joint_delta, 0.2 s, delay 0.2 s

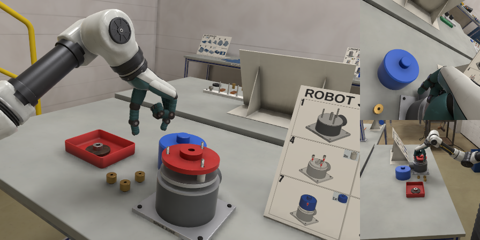R joints 33 45 93 32 -88 19, 533 -512 158, 0 -1 -100, 94 -35 0, 37, tips 15 6 125, 15 74 126, 6 43 75, -10 40 66, -21 39 60. Torso joints 337. Base. Camera 80 -902 387, 77 54 -33, 60 -80 8

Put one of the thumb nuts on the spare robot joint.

R438439506463563475485t500513499i500491498m500500499r500501499l500500499 B500500500
